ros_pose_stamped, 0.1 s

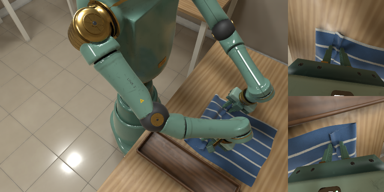R 465 -114 24, -30 0 -96, -96 0 30, 24. L 466 86 23, -30 0 -96, 96 -1 -30, 24. Base. Camera 452 -533 878, -33 43 -84, 80 60 0
right_pose: {position: {x: 0.4655, y: -0.1136, z: 0.0235}, orientation: {x: 0.699, y: -0.700, z: -0.106, w: 0.105}}
right_gripper: {position: 0.0235}
left_pose: {position: {x: 0.4665, y: 0.0858, z: 0.0234}, orientation: {x: -0.701, y: -0.697, z: 0.107, w: 0.105}}
left_gripper: {position: 0.0239}
base: {forward: 0.0000, left: 0.0000, turn_left: 0.000}

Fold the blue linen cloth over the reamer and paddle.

right_pose: {position: {x: 0.4695, y: -0.1122, z: 0.0281}, orientation: {x: 0.700, y: -0.700, z: -0.104, w: 0.093}}
left_pose: {position: {x: 0.4701, y: 0.0848, z: 0.0280}, orientation: {x: -0.703, y: -0.697, z: 0.104, w: 0.092}}
base: {forward: 0.0000, left: -0.0001, turn_left: 0.000}
